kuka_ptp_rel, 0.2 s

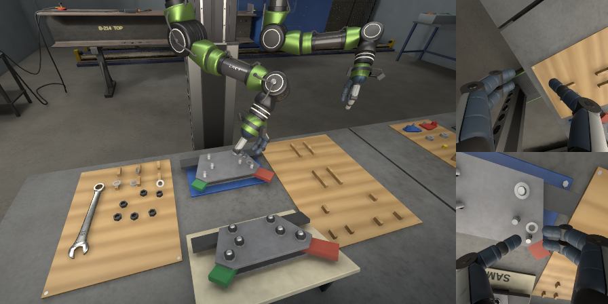R joints -39 13 70 -37 -96 -72, 459 4 70, -1 0 -100, -35 94 1, 29, tips 0 -24 130, 12 23 131, -12 22 130. L joints 52 -6 108 40 -97 101, 348 452 164, -1 0 -100, 83 -56 0, 55, tips 0 37 146, 12 -35 146, -12 -36 146. Torso joints 843. Base. Camera 969 -243 537, -74 24 -63, 28 96 4

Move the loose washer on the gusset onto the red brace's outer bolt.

R: PTP_REL {A1 0.00, A2 -0.01, A3 -0.03, A4 -0.03, A5 0.20, A6 -0.05}
R: GRIP(29.6)
L: GRIP(55.5)
